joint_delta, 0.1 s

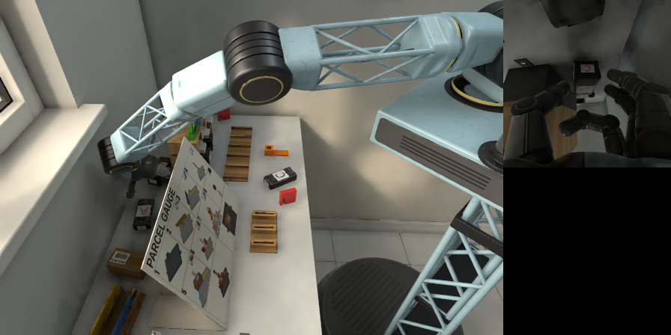R joints -60 86 -26 53 -16 50 31, 752 515 68, 46 -44 -77, 78 61 11, 62, tips 0 -43 176, 30 43 178, 0 43 178, -30 -25 119. Torso joints 730. Base. Camera -110 814 840, 57 -48 -67, -65 -76 0

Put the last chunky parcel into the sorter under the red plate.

R501502500498500500500499t500500500i500500500m500500500r500500500 B500500500
